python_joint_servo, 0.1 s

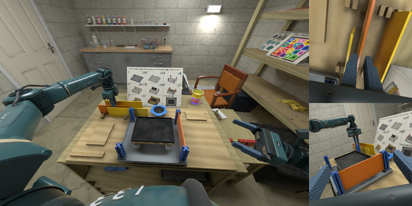R joints 35 71 -58 102 0 51 -115, 436 -195 202, 24 97 7, 97 -24 0, 110. L joints 77 57 -77 68 -97 89 -65, 530 444 106, 0 0 -100, 97 26 0, 12. Torso joints 409. Base. Head 18 38. Camera 111 27 530, 75 25 -62, 31 -95 0
right.servo_j([0.619, 1.245, -1.004, 1.782, -0.006, 0.888, -2.004])
right.gripper.move(0.110)
left.servo_j([1.337, 0.990, -1.352, 1.182, -1.699, 1.545, -1.127])
left.gripper.move(0.012)
torso.move(0.409)
base.move(0.000, 0.000, 0.000)
head.move(0.317, 0.664)

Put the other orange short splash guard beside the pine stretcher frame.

left.servo_j([1.321, 0.987, -1.355, 1.177, -1.702, 1.525, -1.128])
